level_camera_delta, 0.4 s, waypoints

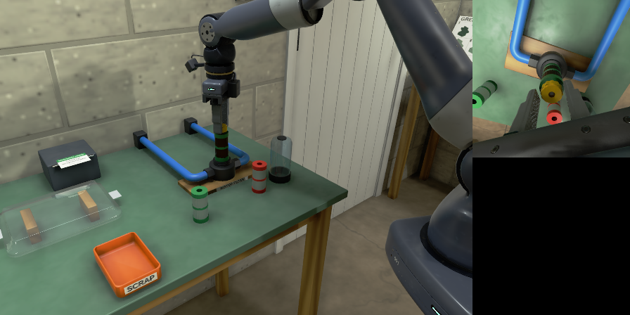R -39 350 840, 0 100 0, 30 0 95, 36. Base. Camera 1305, 0 47 89, 100 1 0

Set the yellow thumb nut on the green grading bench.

R500500500500512500464 B500500500
